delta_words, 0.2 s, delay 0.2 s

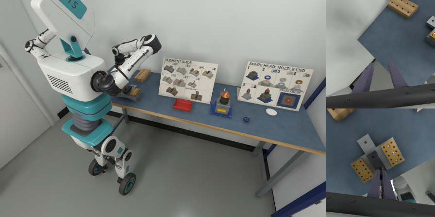R -299 648 1012, 0 100 0, 53 0 -85, 6. L -613 494 1237, 20 91 37, 55 21 -81, 44. Base. Camera 779, 0 67 75, 100 0 0

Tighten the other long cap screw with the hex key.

R right 0 cw 10 close 6 L right 0 B500500500
